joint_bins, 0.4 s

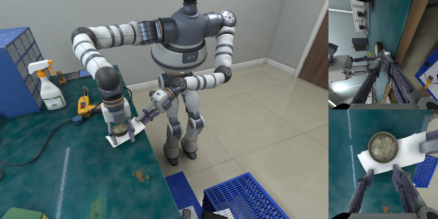R joints 132 71 57 91 -83 -76 14, 417 -438 23, 3 0 -100, -5 100 0, 48. L joints 61 -16 103 77 -165 -32 113, 346 -353 22, 32 -89 -34, -11 32 -94, 13. Torso joints 395. Camera 909 -444 480, -76 26 -59, 35 94 -4

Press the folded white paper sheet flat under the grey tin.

126 128 127 127 128 132 130 102 128 128 128 128 128 128 128 29 128
